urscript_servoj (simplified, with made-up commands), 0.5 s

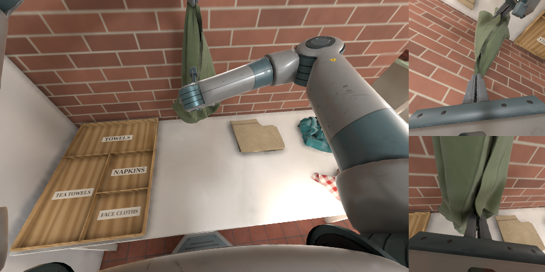R joints 95 18 -107 112 39 -94 113, 703 -62 1142, 77 -18 -61, -23 -97 0, 5. L joints 119 8 -83 79 73 -91 -75, 737 -44 1487, 71 0 -71, -40 82 -40, 3. Torso joints 850. Base. Head -7 51. Camera 134 -9 1570, 63 -7 -78, -11 -99 0
right: servoj([1.6613, 0.3090, -1.8601, 1.9578, 0.6843, -1.6354, 1.9710])
right: rq_move(246)
left: servoj([2.0714, 0.1327, -1.4552, 1.3816, 1.2784, -1.5866, -1.3066])
left: rq_move(249)
set_torso([0.850])
set_base([0.000, 0.000, 0.0000])
set_head([-0.1137, 0.8838])

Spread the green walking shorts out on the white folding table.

right: servoj([1.7432, 0.5024, -1.8760, 2.1934, 0.6637, -1.4924, 1.8492])
right: rq_move(242)
left: servoj([2.0759, 0.1304, -1.4532, 1.3742, 1.2803, -1.5887, -1.3113])
set_torso([0.847])
set_base([0.000, 0.000, -0.0001])
